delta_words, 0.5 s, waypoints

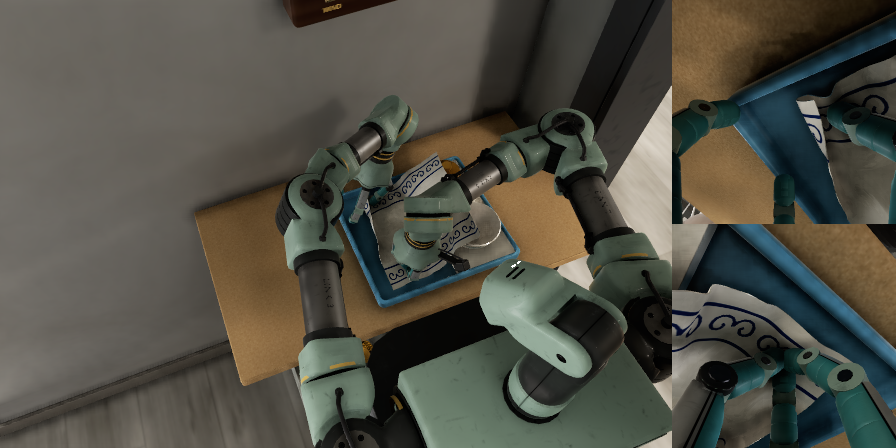R 102 982 531, -5 99 13, -87 2 -50, 0, tips 0 -7 148, 5 3 147, -5 3 149. L -6 970 685, -31 94 -12, 88 33 33, 73, tips 0 44 146, 39 -22 147, -39 -22 146. Base. Camera 1006, -4 84 54, 100 5 0

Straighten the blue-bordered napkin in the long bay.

R left 2 up 4 away 3 tipnear 3 tipright 1 open 18t500486499i513507499m487508498 L right 2 down 4 tipaway 0 open 11t500516501i500500500m500500500 B500501500
